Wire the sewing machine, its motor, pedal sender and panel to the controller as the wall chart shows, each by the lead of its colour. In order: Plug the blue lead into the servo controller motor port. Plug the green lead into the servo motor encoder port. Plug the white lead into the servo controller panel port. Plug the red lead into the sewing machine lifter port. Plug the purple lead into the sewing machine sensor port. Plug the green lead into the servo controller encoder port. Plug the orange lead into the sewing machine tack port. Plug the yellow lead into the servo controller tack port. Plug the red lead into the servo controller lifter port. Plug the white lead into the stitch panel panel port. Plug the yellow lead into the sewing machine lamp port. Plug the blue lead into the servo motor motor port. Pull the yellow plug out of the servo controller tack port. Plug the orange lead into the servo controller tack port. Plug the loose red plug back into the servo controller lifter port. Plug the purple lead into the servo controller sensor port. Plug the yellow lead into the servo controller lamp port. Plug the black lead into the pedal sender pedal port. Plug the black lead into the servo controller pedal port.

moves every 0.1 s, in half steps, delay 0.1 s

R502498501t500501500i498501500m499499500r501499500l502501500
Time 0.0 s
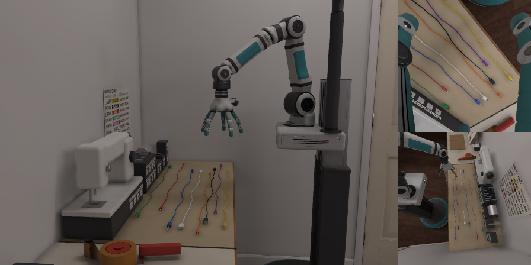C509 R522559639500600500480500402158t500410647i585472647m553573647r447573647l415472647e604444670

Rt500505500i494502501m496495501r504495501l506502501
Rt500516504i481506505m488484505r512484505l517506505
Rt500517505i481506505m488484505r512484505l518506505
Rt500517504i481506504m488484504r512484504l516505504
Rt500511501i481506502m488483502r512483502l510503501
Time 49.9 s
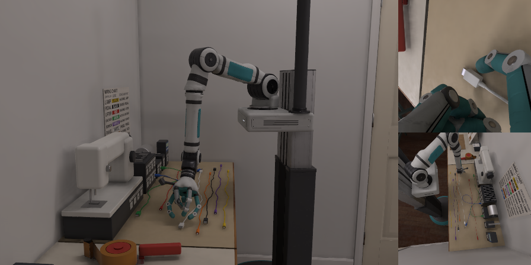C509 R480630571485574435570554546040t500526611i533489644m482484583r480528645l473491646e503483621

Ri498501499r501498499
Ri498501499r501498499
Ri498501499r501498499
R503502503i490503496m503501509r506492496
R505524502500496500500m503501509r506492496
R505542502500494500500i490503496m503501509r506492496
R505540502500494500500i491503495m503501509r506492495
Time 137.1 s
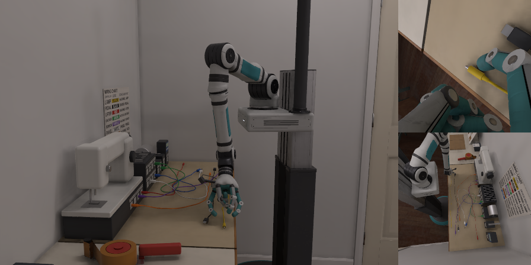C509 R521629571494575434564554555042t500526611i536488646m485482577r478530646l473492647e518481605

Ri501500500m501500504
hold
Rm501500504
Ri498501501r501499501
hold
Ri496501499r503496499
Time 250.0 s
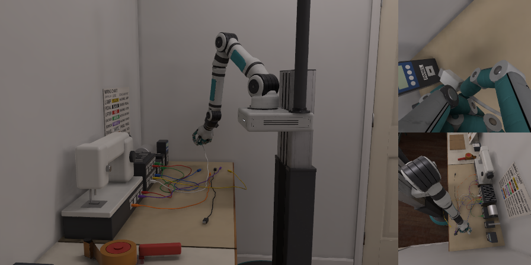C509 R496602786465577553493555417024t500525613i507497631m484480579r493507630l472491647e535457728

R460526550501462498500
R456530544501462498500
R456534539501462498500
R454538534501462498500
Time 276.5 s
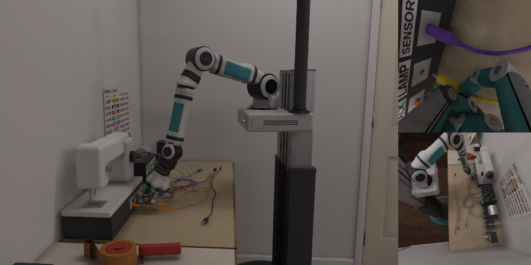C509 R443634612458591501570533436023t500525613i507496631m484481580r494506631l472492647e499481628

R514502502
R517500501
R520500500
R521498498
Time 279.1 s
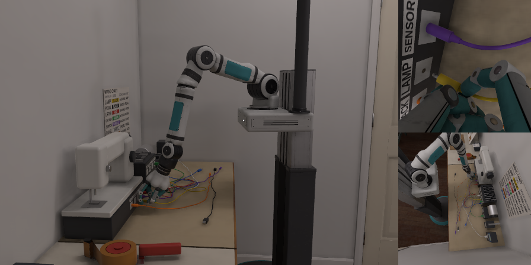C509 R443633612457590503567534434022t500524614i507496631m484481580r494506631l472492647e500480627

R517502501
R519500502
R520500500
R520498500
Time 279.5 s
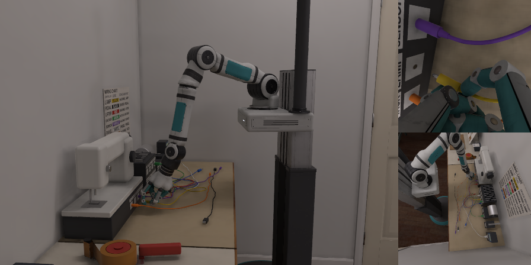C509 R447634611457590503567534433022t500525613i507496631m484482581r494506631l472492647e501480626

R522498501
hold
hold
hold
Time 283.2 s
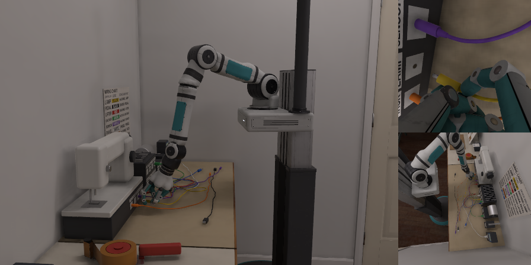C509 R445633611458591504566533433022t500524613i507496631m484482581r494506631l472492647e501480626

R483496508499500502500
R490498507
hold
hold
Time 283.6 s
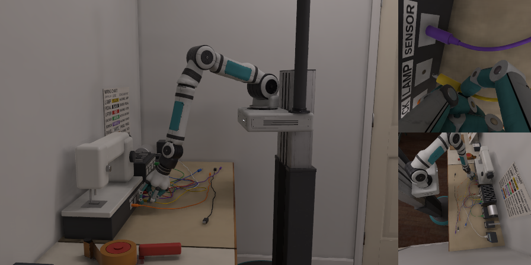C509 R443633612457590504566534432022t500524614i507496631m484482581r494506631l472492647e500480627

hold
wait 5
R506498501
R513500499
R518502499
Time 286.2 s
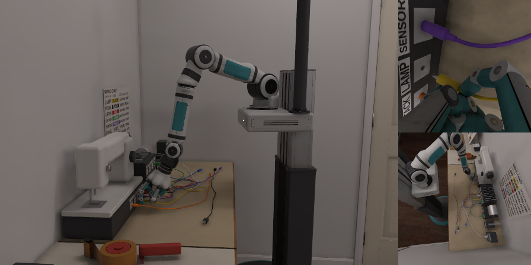C509 R443633611456590493567527430022t500524614i507496631m484482582r494506631l472492647e498480630

hold
hold
R494500504503500497500
R488500503506500496500
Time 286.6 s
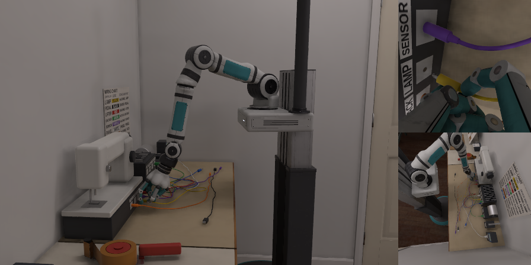C509 R442633611457590493567526431022t500524613i507496631m484482582r494506631l472492647e498480631

R487500501505500498500
R493498501
R494498504
R494496504
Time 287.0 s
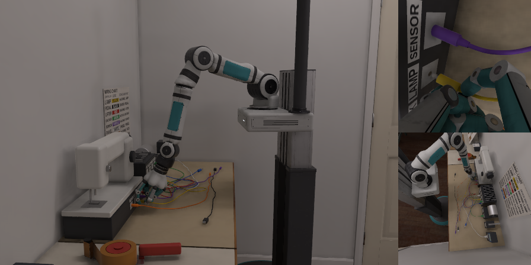C509 R439633611458591495567527431022t500524614i507496631m484482582r494506631l472492647e498481631

R494496504
R493492501
R493492501
R490494502
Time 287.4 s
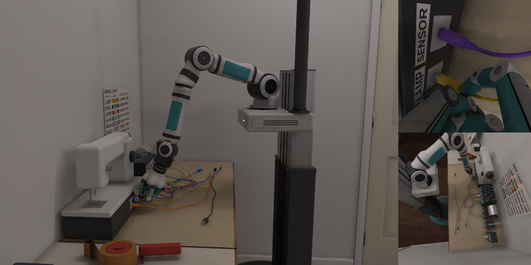C509 R438633612458591495567527431022t500524613i508497631m484482582r494507631l472492647e498481631

R492496503
hold
Rl500498499
Rl500496499
R497496503499500502500l500495499
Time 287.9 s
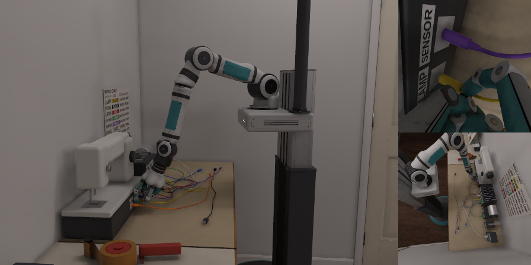C509 R437632612458591495567527431022t500524614i508498631m484482582r495508631l473493646e497481632

R494496504500496511500l499494500
R491496505498490519500l497494501
R489496504498486523500l495494503
R486494502497486525500
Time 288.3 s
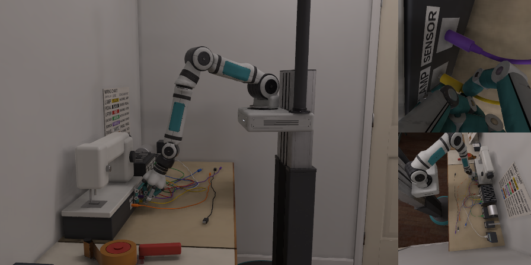C509 R437632612451587493569533435023t500524613i509499631m484482582r495508631l475489645e497481632

R485494500497486527500
R484494502497486527500
R484494502497486527500
R480494500497486527500l501505499
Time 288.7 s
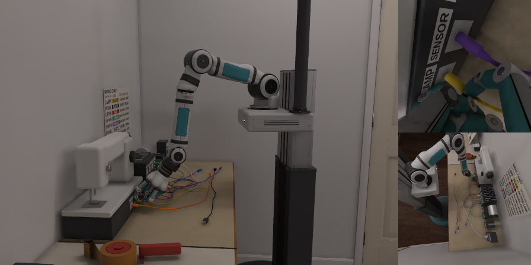C509 R436632613438577486568544442024t500524614i510501631m484482582r495510632l472487647e496484632

R478492499496488523500l502509498
R478492501497492516500
R478490501497496512500l501502499
R479490502l500497500
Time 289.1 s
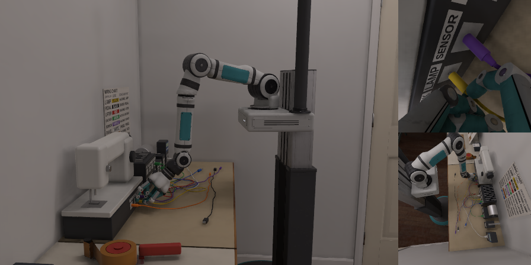C509 R435632613430569480566552446024t500524613i511503631m484482582r495512632l473495646e494488632

R478494499
R479498497
hold
R485496500
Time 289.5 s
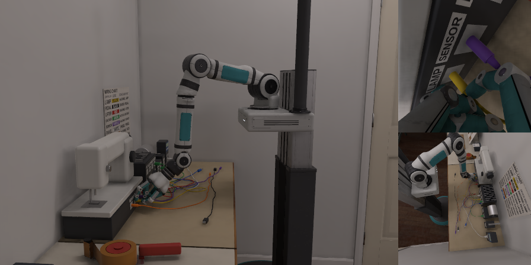C509 R434632613430568480566552446024t500524613i510503630m484482582r494510632l473492646e494488633

R492496499499498502500
R499498497
R503500497
R505500498
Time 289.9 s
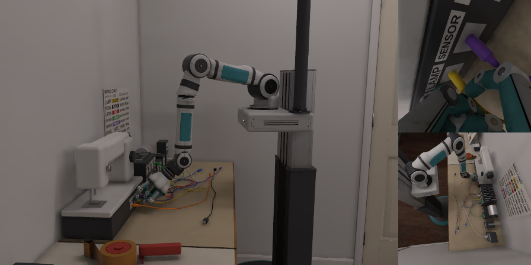C509 R435632612429568481566553446023t500524614i509500631m484482582r493508632l473492646e494488632

R505498498l500500501
Rr507495494
R502498501i492503494
hold
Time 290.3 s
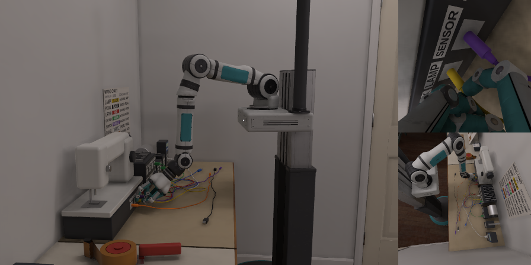C509 R435632612429568480566553446022t500524614i509498631m484482582r493506631l473492647e495489632

Ri491503493
hold
Ri494502496m501500503r504497497
R504498500
R507498499m501500503
R509498500m501500503
R510498502
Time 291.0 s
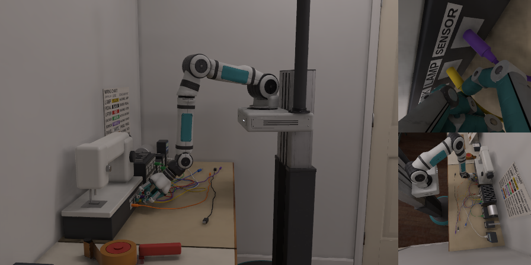C509 R436632612429568480566553446022t500525612i508497632m484482581r492505632l473492647e495489631

Ri497502497r503499498
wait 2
Ri501500500m501500503r499501500
hold
Ri502500501m501500503r500503501
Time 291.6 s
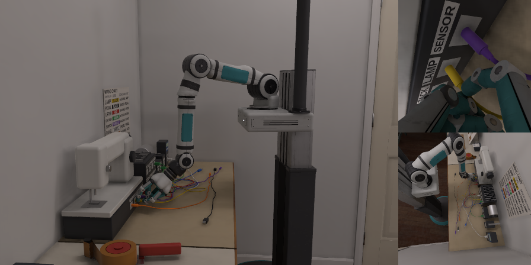C509 R437632612429568480566553446023t500525613i508497631m484482579r492506632l473492647e495489631

R502498501i502500502m501500503r500503502
Ri502500502r500503502
Ri502500502r500503502
Ri502500502r500503502
Ri503500502
Rr499502502
Ri503499502r499502502
Rr499502502
Rm501500503r499502502
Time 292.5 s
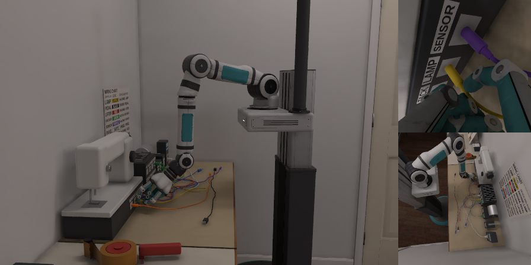C509 R437632612429568480566553446026t500525612i512496635m485483578r491512636l473492647e495489631

R503496503m500500502
R511480505500502500500i502500501r499502501
R520462509500504500500r499502501
R526442520500512500500i502500501
R530432535500522500500i502500501r499502501
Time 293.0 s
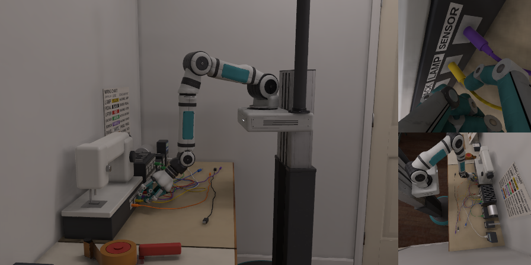C509 R440627613429568482565553445028t500526611i513496636m484483579r490514638l473492647e497481631

R531428553500528500500i502499501r499502501
R533430568503532499500i502499501r499502501
R535436579503536499500i502499501r498501501
R535444584503538499500r498501501
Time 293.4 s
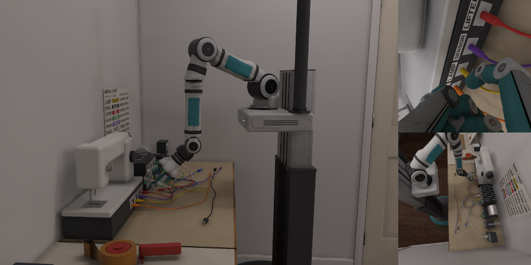C509 R446612625427568497552553433029t500526612i515495637m484483578r489516639l473492647e504467633

R534450590501540498500i502499501r498501501
R532456591501540498500r499502501
R532462591503540499500i502499501r499502501
R532468589503540499500i502500501r499502501
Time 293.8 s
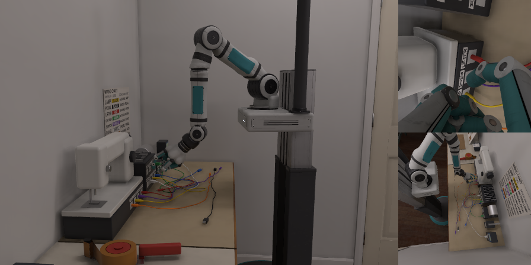C509 R453602644430569517533553421031t500526611i517494638m484483578r487517640l473492647e508457639

R531474586501540498500i502500501r499502501
R529478586501540498500i502500501r499502501
R529482587502540496500i502499501r499502501
R529484587502538496500i502499501r499502501
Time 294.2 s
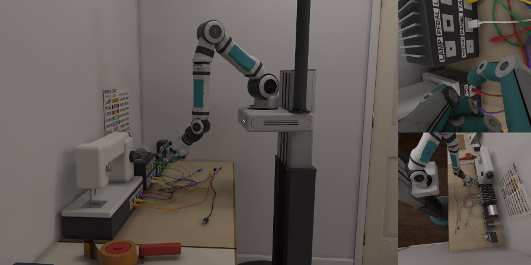C509 R460597663439570537510553416032t500526611i519494639m484483578r486519641l473492647e511452645

R528486589501538498500i502499501r499502501
R526488588501540498500i502499501m500500502r499502501
R527492587501540498500i502499501r498502501
R526494584501538498500
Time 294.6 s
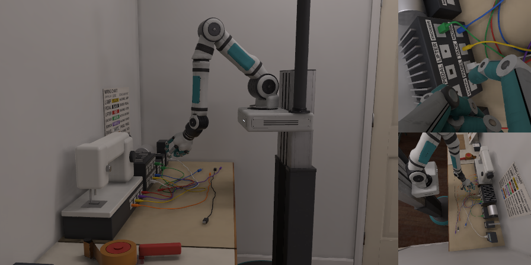C509 R465595679451571550490553416034t500526611i521493639m484483578r485521642l473492647e511449652

R526498584501538498500i502500501r498502501
R526502584501538498500i502500501
R527504587501538498500r499502501
R525506586501538498500i502499501r499502501
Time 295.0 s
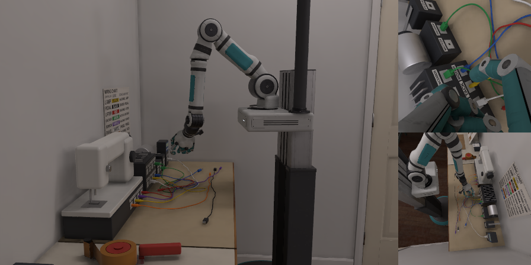C509 R471595697468572562468553421036t500526611i523493640m484483578r483523643l473492647e509449661

R528508585499538497500i502499501r499502501
R530512584499538497500i502499501r499502501
R529514587499538497500i502499501r498502501
R525518590499538497500i502499501
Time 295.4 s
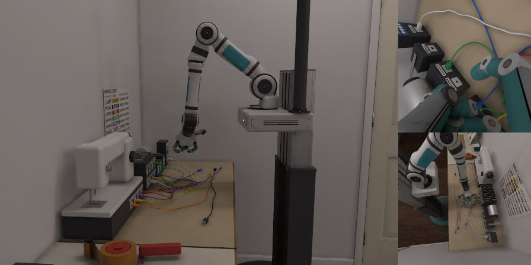C509 R478597718490573568446553435037t500526611i525492642m484483577r482525644l473492647e506453675

R527524591499538497500i502499501r498502501
R530530590501538498500i502499501
R532536589500538500500i502500501r499502501
R532542589498538499500i502500501r499502501
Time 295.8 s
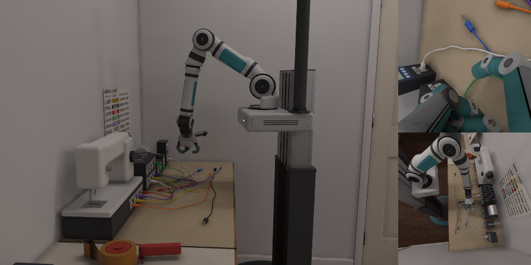C509 R484602735508573568433554449039t500526610i527491643m484483578r481527645l473492647e504458686

R530550590498538499500i502500501r499502501
R527558587498536499500i502499501r499502501
R524564574498532499500i502499501r498502501
R519564559500528500500i502499501
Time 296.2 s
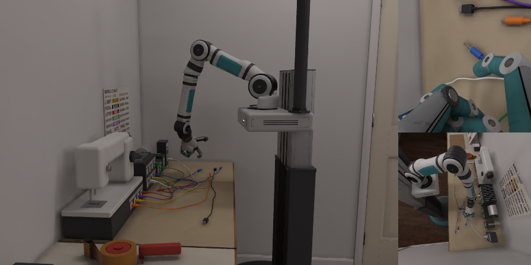C509 R491615755529574561421554472041t500526611i529491644m484483577r479529646l473492647e501473705

R514560541500522500500i502499501m500500502
R510552526500514500500i502499501m500500502r499501500
R507540514500508500500i502499501r499501500
R504526506i502499501r499501500
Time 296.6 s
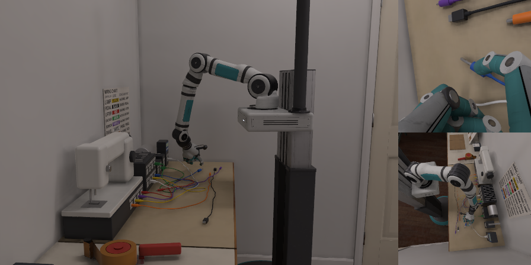C509 R494626763537574556418554482042t500526610i531490645m484483577r478530646l473492647e500484711

R502512501i502500501
Ri502500500
Ri502500500
R503498499i502499501
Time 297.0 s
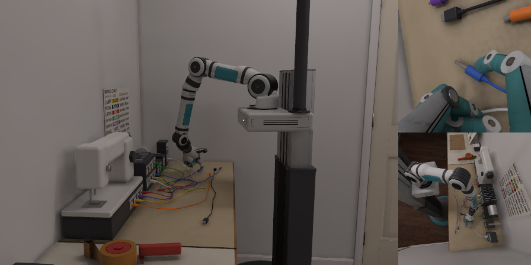C509 R494630764538574555418554484043t500526611i534489646m484483577r477531646l473492647e499487712

Ri499500500r501499500
Ri499500500
Ri498501499r502498499
Ri498501499
Ri498501499r501498499
Ri498501499r501498499
Ri498501499r501498499
Ri498501499r502498499
Ri498500499
Ri498500499m500500502r502498499
Ri498500499
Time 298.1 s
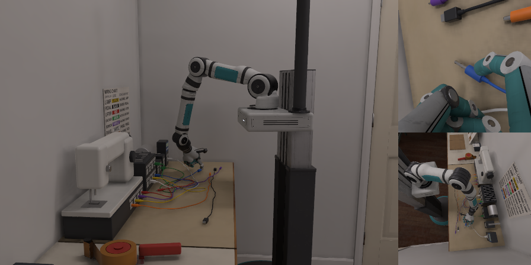C509 R494630764538574555418554484039t500526610i529490643m484483577r481526644l473492647e499487712

Ri498501499r501498499
Ri498501499m500500502r501498499
Ri498501499r501498499
Ri498501499r501498499
Ri498501499r501498499
R501498498i498501499r501498499
Ri498500499r502498499
Ri498500499
Ri498500499r502498499
Ri498501499
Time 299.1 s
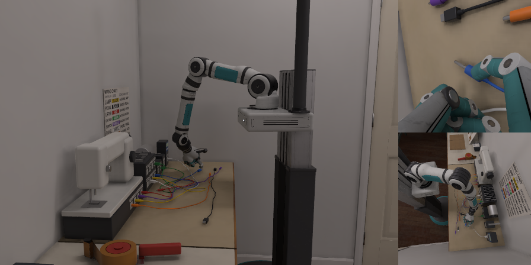C509 R494630764538574555418554484036t500527610i525492641m483483577r484522642l473492647e499487712

R503516497i491503495m502500509r506492495
R507546494i491503495r506492495
R508554493500498500500i491503495m502500510r506492495
R507536494i491503494r505493494
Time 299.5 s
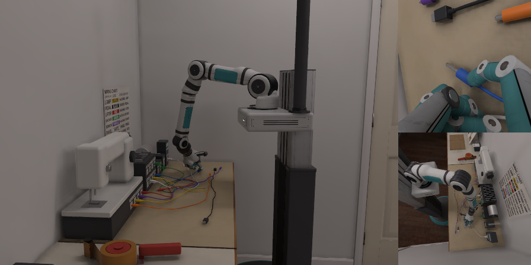C509 R495638763538574555418554483029t500526611i516495636m484482579r490514637l473492647e498494713

R504514495i492503494m503500510r505493494
R504506495i492503494r505493494
Ri492503494r505494494
Ri492502494r505494494
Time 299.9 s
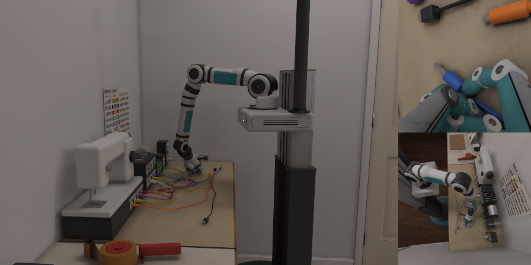C509 R496640762537574556418554483024t500525612i508497631m484481580r494507632l473492647e497496713

R503498499i493503493r506494493
R503492499i494503494m503500509r506495494
R501486498
R500480500
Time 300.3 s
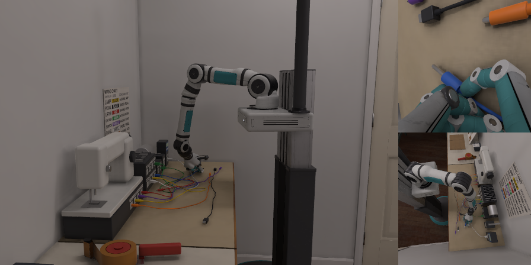C509 R496639762537574556418554483024t500525612i507496630m484481580r494507631l473492647e498495712

R501476498
R501474498
R501478498
R503488499
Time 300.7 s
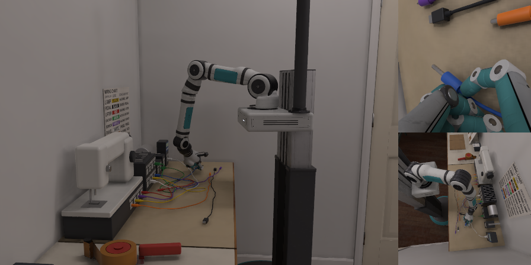C509 R495635762537574556418554483024t500525612i507496630m484481579r494507631l473492647e498491712

hold
hold
R500488500500494500500m504502513
R501476498500488500500
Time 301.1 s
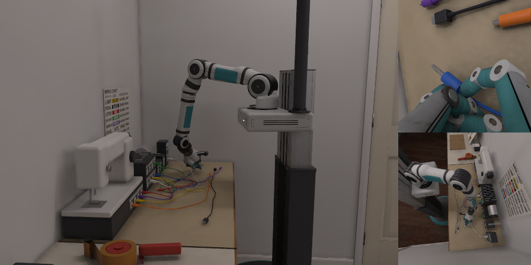C509 R495634762537574556418554483024t500525612i507496630m484481580r494507631l473492647e498490712

R500470496499480502500
R497470492499472502500
R492474488497466501500
R486478483497464501500
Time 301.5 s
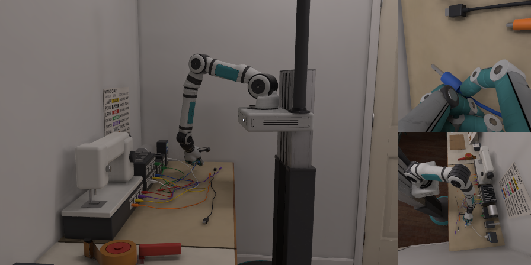C509 R494628761527575561422553468024t500525613i507496630m484481580r494507631l473492647e500483711

R484482477499464502500
R485486476500462500500
R484490477498462499500
R483494479497462501500
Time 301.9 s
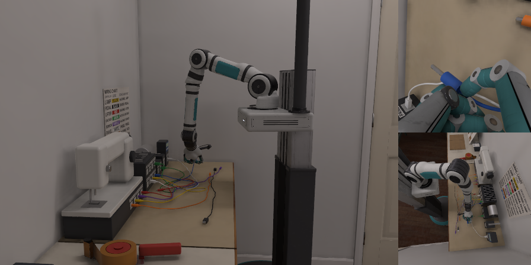C509 R489625756507576565435553445023t500525612i507496630m484481581r494507631l473492647e501477707

R483494479497462501500
R484496477497462501500
R484496477497462501500
R483498479498462499500
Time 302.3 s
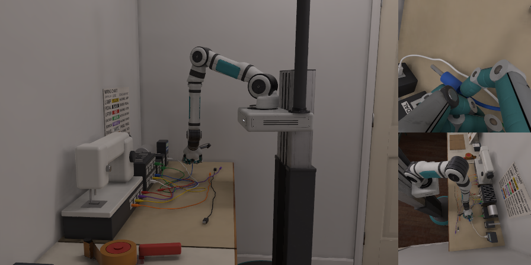C509 R485624752491577563450552430023t500525613i507496630m484481581r494507631l473492647e501475707

R482498481498462499500
R482498481497462501500
R483498479497462501500
R484500477498462499500
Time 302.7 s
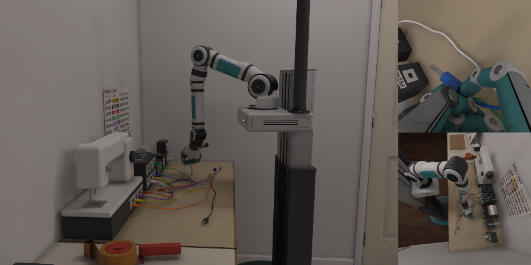C509 R480624747473578556475551417023t500525612i507496630m484481581r494507631l473492647e503473709

R483500479498462499500
R482500481497462501500
R482502481497462501500
R482502481498462499500
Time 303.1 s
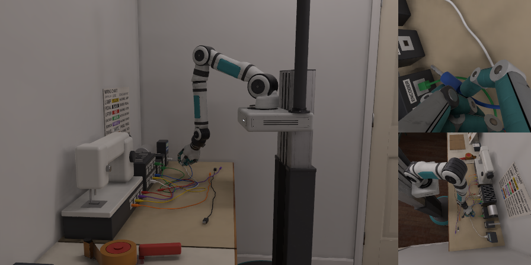C509 R476624743459579545499550413023t500525613i507496630m484481581r494506631l473492647e505473712

R480502480498462499500
R478502481498462499500
R477504483498462499500
R476506485498462499500
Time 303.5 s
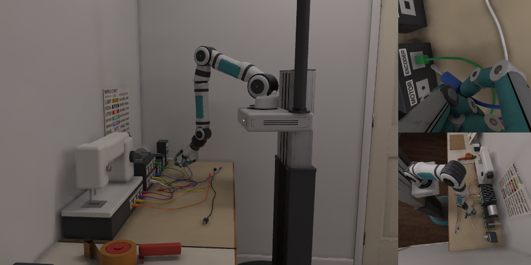C509 R470625738449580532524549416023t500525613i507496630m484481581r494506631l473492647e507474715

R475508487498462499500
R475510491500462500500
R475512493500464500500
R475514493499468497500
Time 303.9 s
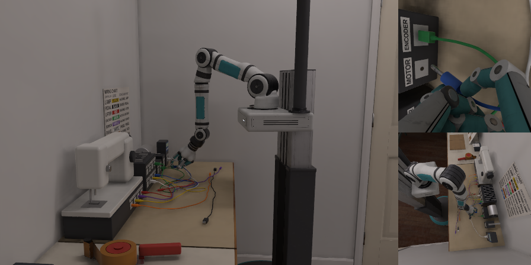C509 R464628736443580517546548426023t500525613i507496630m484481581r494506631l473492647e508476719

R477512496499472497500
R481508498500478500500
R486508498500484500500
R487506499500490500500
